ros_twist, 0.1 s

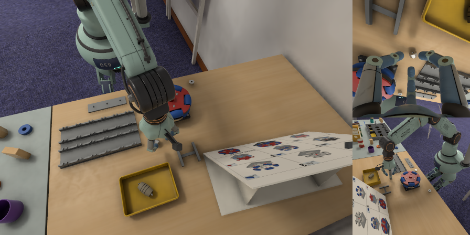R 567 211 60, -1 0 -100, -2 -100 0, 36, tips 0 -26 146, 22 13 146, -23 13 146. Base. Camera 791 215 572, -49 11 -86, 17 98 3

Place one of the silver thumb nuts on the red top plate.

twist: {linear: {x: 0.008, y: 0.007, z: -0.060}, angular: {x: -0.01, y: 0.02, z: -1.97}}
gripper: {position: 0.036}
thumb: {thumb_x: 0.000, thumb_y: 0.000, thumb_z: 0.000}
index: {index_x: 0.000, index_y: 0.000, index_z: 0.000}
middle: {middle_x: 0.000, middle_y: 0.000, middle_z: 0.000}
cmd_vel: {linear: {x: 0.000, y: 0.000}, angular: {z: 0.00}}
